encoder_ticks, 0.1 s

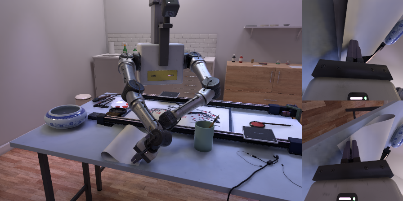R joints 75 5 -113 27 79 -101 53, 633 -262 777, -33 -61 -72, -34 -64 69, 2. L joints 74 0 -107 70 124 -44 20, 458 -180 780, -32 -60 -73, -35 -64 68, 0. Torso joints 280. Base. Camera 1481 -357 1333, -93 19 -31, 20 98 0
2902,2106,758,2356,2943,904,2655,2,2893,2050,833,2840,3455,1543,2274,0,280,0,0,2048

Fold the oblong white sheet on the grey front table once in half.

2901,2107,759,2360,2944,906,2657,0,2886,2048,832,2834,3453,1543,2270,0,280,0,0,2048
